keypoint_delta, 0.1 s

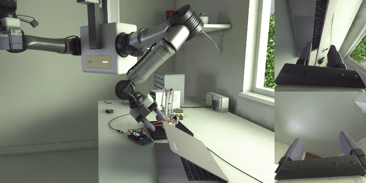R -497 -28 876, 0 100 0, 80 0 -59, 94. L 72 258 786, 68 73 -1, 73 -68 -2, 44. Base. Camera 1149, 0 18 98, 100 1 0

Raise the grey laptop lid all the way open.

R500500500 L515513502499502500498501500 B500500500
